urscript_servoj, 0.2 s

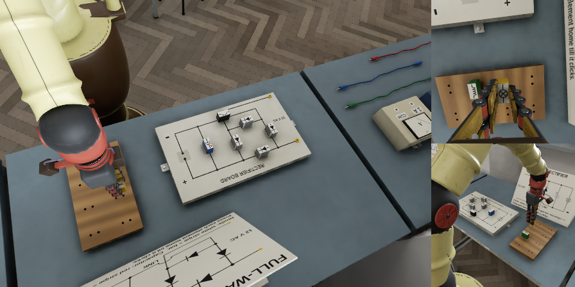R joints -7 18 27 87 0 47 -82, 622 69 100, 0 0 -100, 100 -3 0, 19. Torso joints 259. Camera 883 170 743, -40 24 -88, 35 93 9
servoj([-0.1148, 0.3148, 0.4764, 1.5232, 0.0032, 0.8217, -1.4302])
rq_move(219)
set_torso([0.259])

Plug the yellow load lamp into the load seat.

servoj([-0.1704, 0.2910, 0.4635, 1.5291, -0.0004, 0.8582, -1.1388])
rq_move(255)
